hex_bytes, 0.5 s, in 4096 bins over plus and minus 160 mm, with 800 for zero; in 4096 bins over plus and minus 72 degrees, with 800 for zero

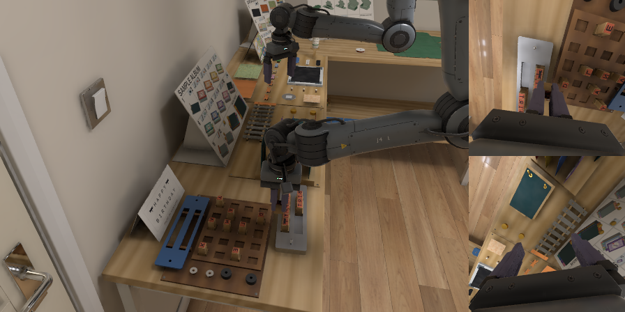R 150 526 1220, 0 100 0, -84 0 -55, 94. L 103 651 689, 0 100 0, -98 0 17, 15. Base. Camera 735, -1 58 81, 100 2 0

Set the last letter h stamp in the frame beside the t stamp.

8008008008008008000006C55748BD7FD8097F4FFF800800800
